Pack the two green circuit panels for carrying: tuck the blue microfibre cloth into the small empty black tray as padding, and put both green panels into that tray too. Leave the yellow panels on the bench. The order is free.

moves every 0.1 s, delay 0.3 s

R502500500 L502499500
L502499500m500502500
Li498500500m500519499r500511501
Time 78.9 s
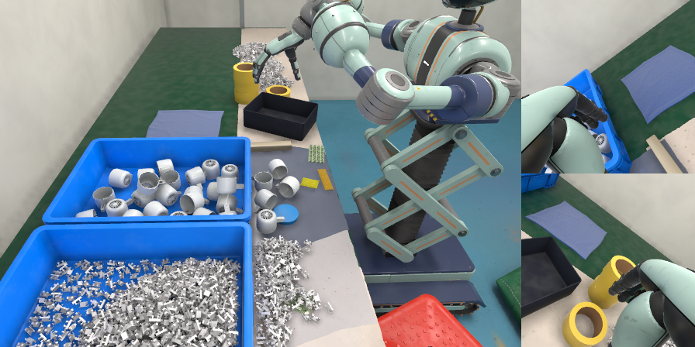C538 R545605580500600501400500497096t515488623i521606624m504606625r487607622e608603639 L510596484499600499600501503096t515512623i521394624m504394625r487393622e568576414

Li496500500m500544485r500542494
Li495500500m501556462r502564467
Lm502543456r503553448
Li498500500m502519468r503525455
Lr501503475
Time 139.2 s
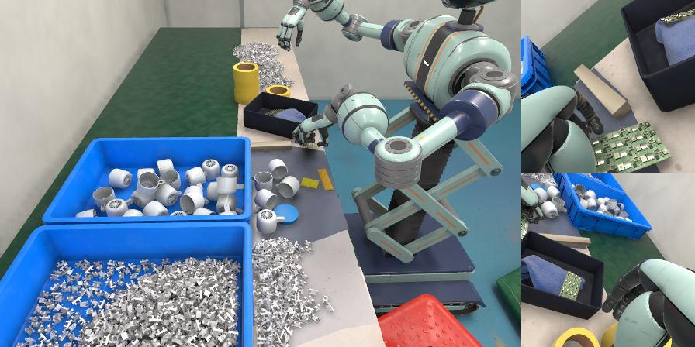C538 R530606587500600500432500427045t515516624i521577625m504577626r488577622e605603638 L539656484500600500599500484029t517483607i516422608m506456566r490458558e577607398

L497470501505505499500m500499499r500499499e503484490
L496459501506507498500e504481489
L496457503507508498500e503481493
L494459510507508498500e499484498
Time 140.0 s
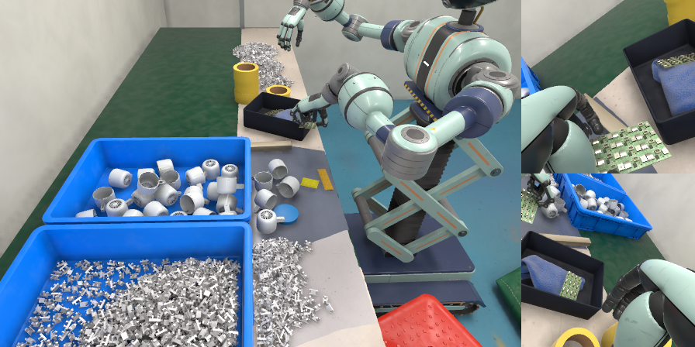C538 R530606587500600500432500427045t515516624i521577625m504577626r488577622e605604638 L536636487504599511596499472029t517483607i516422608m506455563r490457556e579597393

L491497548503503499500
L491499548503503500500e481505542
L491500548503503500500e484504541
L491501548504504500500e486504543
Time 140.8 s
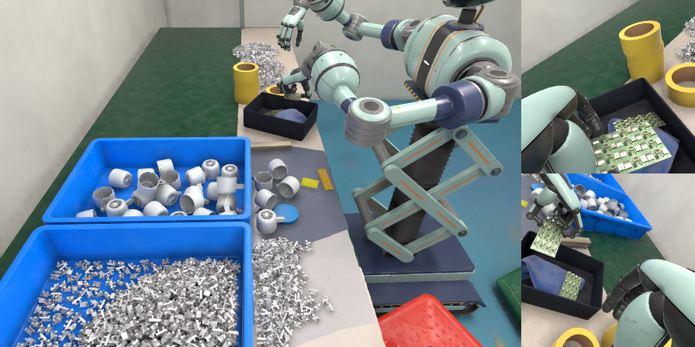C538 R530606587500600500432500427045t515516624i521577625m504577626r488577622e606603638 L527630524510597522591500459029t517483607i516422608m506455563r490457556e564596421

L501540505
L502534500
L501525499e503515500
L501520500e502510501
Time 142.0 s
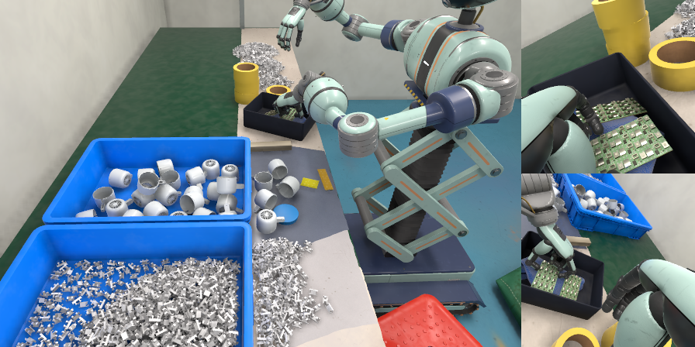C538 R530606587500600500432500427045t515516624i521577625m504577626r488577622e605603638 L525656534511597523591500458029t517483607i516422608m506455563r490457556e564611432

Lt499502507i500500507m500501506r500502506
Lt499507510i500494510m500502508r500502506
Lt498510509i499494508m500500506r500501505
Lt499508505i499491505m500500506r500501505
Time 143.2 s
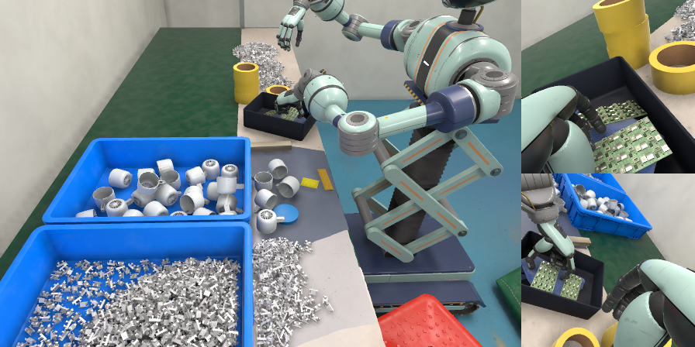C538 R530606587500600500432500427045t515516624i521577625m504577626r488577622e605603638 L525654534511597523591500458043t515493618i515414620m506457574r490460566e563610432

L501459478e501477482
L501466467
L502472460
L503478456
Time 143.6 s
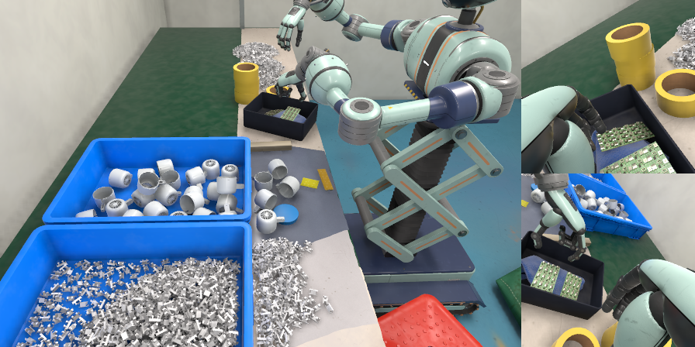C538 R530606587500600500432500427045t515516624i521577625m504577626r488577622e605603638 L525634531511597524591500458042t515492618i515414620m506457574r490460566e562600430

L502480455
L502480455
L502481456
L502486469
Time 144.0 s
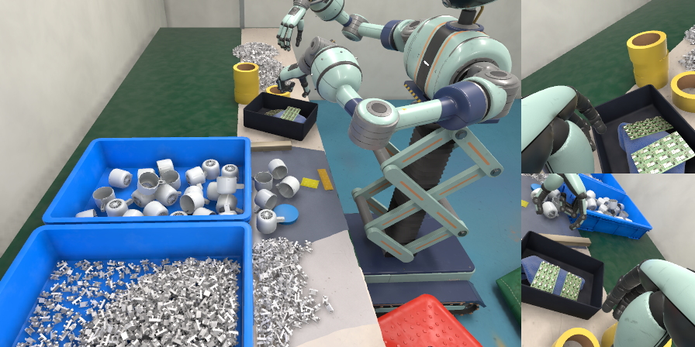C538 R530606587500600500432500427045t515516624i521577625m504577626r488577622e605603638 L526623514510597524591501458042t515492618i515414620m506457574r490460566e566594416

hold
hold
hold
hold
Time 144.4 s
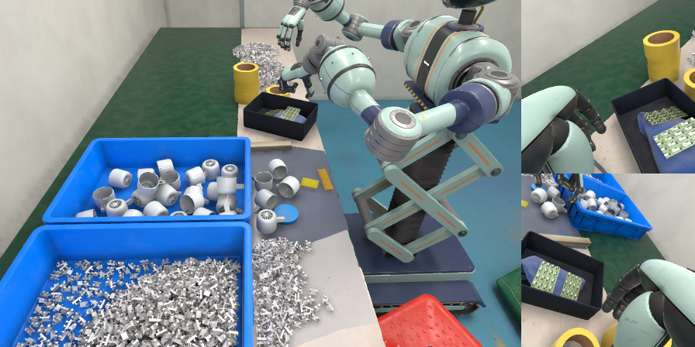C538 R530606587500600500432500427045t515516624i521577625m504577626r488577622e605603638 L526617499510596524591501458042t515492618i515414620m506457574r490460566e572592402

hold
hold
hold
hold
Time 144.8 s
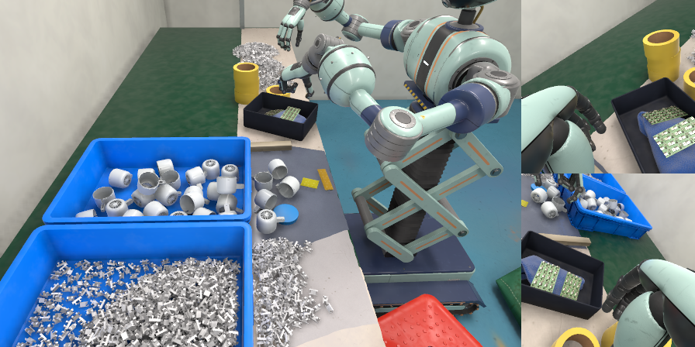C538 R530606587500600500432500427045t515516624i521577625m504577626r488577622e605603638 L526616499511597524591500458042t515492618i515414620m506457574r490460566e572592402

hold
hold
L502499500
hold
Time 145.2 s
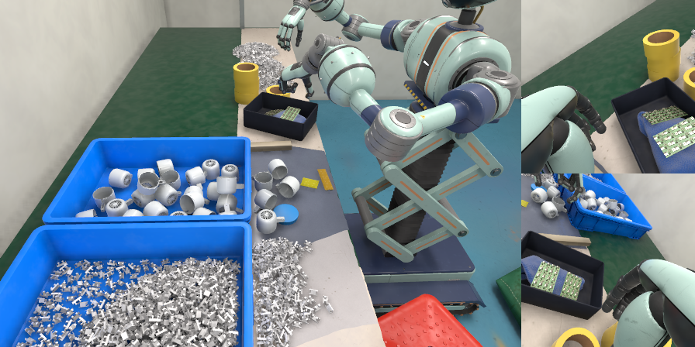C538 R530606587500600500432500427045t515516624i521577625m504577626r488577622e605603638 L526617499511597524591500458042t515492618i515414620m506457574r490460566e572592402

hold
hold
hold
hold
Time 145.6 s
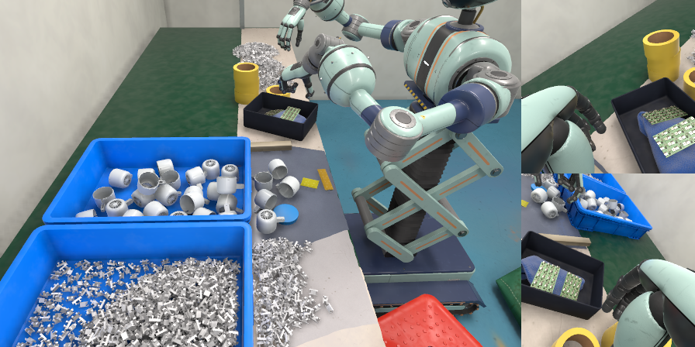C538 R530606587500600500432500427045t515516624i521577625m504577626r488577622e605603638 L526616499511597524591500458042t515492618i515414620m506457574r490460566e572592402

done
